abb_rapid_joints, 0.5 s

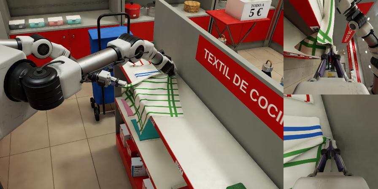R joints 94 13 44 -73 11 -158, 867 -394 932, 80 0 -60, 40 -74 54, 2. L joints 80 -22 41 106 -69 119, 630 -205 924, 7 -100 -6, -11 -6 99, 2. Torso joints 741. Camera -372 -755 1686, 74 33 -59, 43 -90 3
T_ROB_R: MoveAbsJ [93.8,13.4,44.2,-73.1,10.6,-158.5], vmax, fine, tool0;
T_ROB_R: g_MoveTo 1.7;
T_ROB_L: MoveAbsJ [79.7,-21.8,40.9,106.3,-68.8,119.2], vmax, fine, tool0;
T_ROB_L: g_MoveTo 1.6;
Set_torso [741.5];

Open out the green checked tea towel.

T_ROB_R: MoveAbsJ [92.1,12.8,41.1,-74.8,10.5,-155.7], vmax, fine, tool0;
T_ROB_R: g_MoveTo 0.9;
T_ROB_L: MoveAbsJ [79.0,-21.6,39.4,106.4,-68.1,118.8], vmax, fine, tool0;
T_ROB_L: g_MoveTo 0.0;
